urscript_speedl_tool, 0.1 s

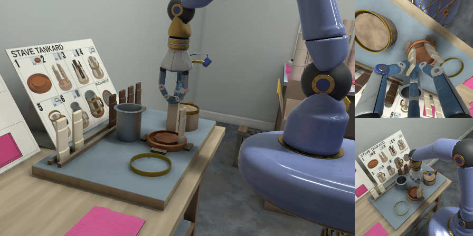R 13 265 909, 1 100 2, -31 2 -95, 4, tips 0 -18 146, 5 3 144, -5 3 144. Base. Camera 1220, 3 33 94, 100 -9 0

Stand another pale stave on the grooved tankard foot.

speedl(in_tool([0.007, 0.005, 0.013, 0.00, 0.00, 0.00]), a=5)
rq_move(243)
set_thumb([0.000, 0.000, 0.000])
set_index([0.000, 0.000, 0.000])
set_middle([0.000, 0.000, 0.000])
set_base([0.000, 0.000, 0.00])
